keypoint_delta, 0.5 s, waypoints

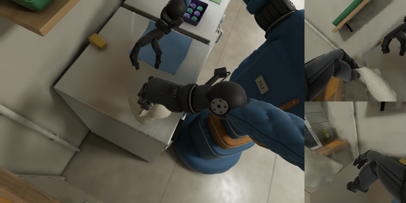R 35 590 403, 7 73 -68, -100 4 -5, 57, tips 17 10 124, 27 84 125, 6 84 124, -16 84 121. L 42 471 210, -19 98 8, 90 21 -38, 0, tips 17 -36 125, 24 -54 126, 6 -51 125, -13 -47 121. Camera 1618, 9 92 39, 100 -9 0

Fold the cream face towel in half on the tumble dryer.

R456527473550474509550473464t500500500i500500500m500500500r500500500 L526504493497500503506502501t505462481i498523490m500511494r500500500
